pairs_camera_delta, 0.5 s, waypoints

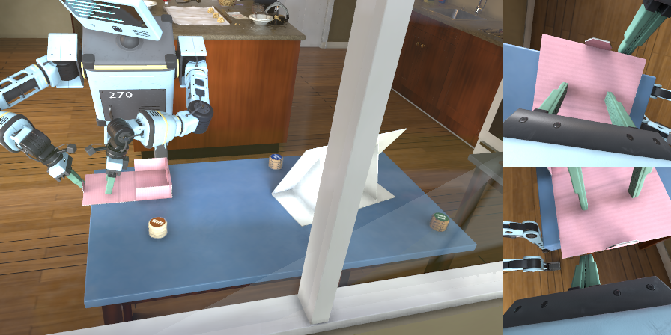R -603 57 1503, 49 66 58, 25 53 -81, 0. L -493 57 1468, -33 83 45, -25 -53 81, 70. Base. Camera 882, 8 -84 -53

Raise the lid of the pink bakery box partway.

R: position x=+0 y=+0 z=+0 rotation rx=+0.1 ry=+0.0 rz=+0.0 grip=+5 | L: position x=+10 y=-16 z=-6 rotation rx=+0.1 ry=-0.1 rz=+0.1 grip=+3 | base forward=+0 left=+0 turn_left=+0.0
